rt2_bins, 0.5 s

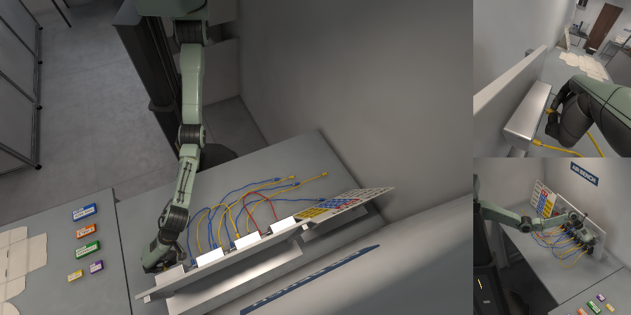R 42 -806 1049, 16 -28 -95, -91 -41 -4, 0, tips 21 44 128, 24 68 131, 8 54 76, -14 51 67. Base. Camera 321 -830 1968, -5 48 -87, 100 7 -1

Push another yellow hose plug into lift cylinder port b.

0 134 120 129 128 128 128 255 128 128 128 128 128 128 128 128 128 128 128 128 128 128 128
